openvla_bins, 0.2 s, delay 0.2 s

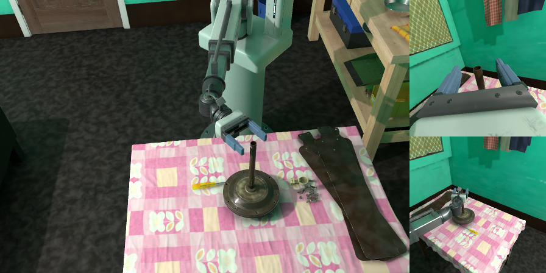R 143 19 1269, 59 58 -57, -81 46 -36, 78. Camera 1252, -5 -68 -74

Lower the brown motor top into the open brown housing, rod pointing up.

111 112 145 128 128 128 255
